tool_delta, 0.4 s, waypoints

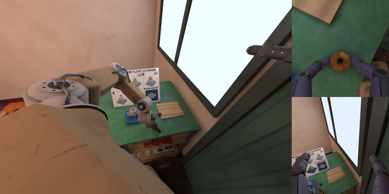R 271 75 168, 15 27 95, 97 16 -20, 126, tips 0 -74 146, 0 74 147. L 66 652 345, 29 93 24, 65 0 -76, 43, tips 0 30 146, 0 -29 147. Base. Head 49 45. Camera 669, 0 70 71, 100 0 0

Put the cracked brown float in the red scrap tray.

R500500500500500500500 L503500494500500500480t500485496i500522494 B500500500 E500500
